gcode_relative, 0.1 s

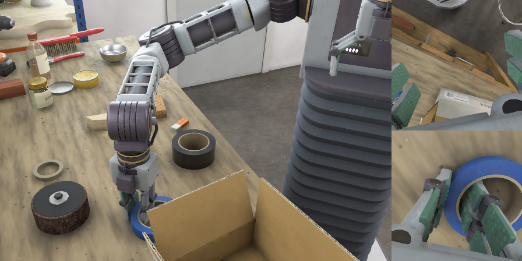R 609 -421 23, 0 0 -100, 0 100 0, 24. L 352 -26 300, 0 0 -100, 0 100 0, 112. Camera 1133 -98 645, -77 -29 -56, -36 93 1

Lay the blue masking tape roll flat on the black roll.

T1 G91 G1 X-1.2 Y0.6 Z8.9 A0.0 B0.0 C0.0 S10.3
